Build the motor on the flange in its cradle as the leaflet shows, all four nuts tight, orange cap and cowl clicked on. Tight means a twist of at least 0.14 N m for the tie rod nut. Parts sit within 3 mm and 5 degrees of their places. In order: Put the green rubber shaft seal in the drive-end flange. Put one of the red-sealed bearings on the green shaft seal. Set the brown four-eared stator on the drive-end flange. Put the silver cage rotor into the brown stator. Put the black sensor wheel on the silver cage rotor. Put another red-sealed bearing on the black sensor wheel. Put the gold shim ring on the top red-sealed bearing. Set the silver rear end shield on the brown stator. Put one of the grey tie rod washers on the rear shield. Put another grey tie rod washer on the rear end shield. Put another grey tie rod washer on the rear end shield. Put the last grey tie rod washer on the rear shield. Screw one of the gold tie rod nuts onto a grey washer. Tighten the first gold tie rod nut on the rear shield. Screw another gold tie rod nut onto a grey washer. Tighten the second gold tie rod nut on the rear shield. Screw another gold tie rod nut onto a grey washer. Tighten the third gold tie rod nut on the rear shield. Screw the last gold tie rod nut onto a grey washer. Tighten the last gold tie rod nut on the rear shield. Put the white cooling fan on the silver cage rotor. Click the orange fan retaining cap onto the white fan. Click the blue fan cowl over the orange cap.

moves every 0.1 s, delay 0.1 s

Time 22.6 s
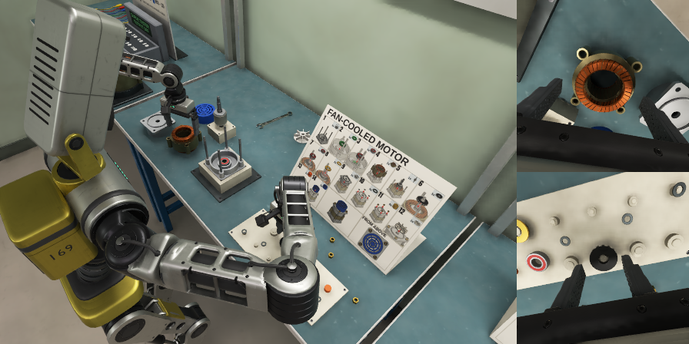C547 R520706374500600500437500578052e512631305 L431700485500600500411500546110e361626487

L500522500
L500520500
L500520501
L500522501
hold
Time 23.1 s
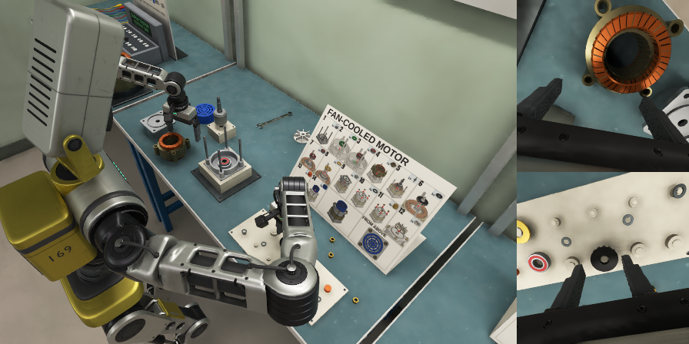C547 R519706374500600500437500578052e512631305 L431704485496600503411495545110e364629488

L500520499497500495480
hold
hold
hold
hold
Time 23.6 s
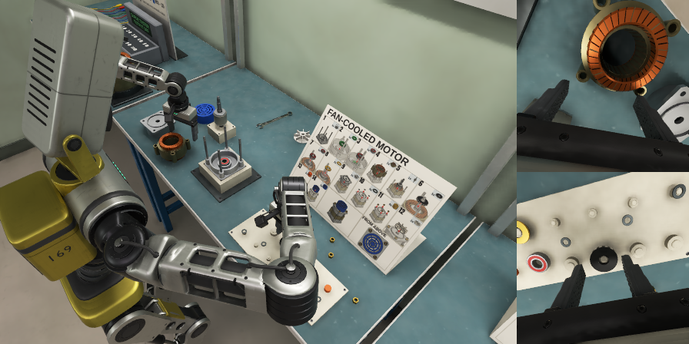C547 R519706374500600500437500578052e512632306 L430704486494600504411493545092e365629488

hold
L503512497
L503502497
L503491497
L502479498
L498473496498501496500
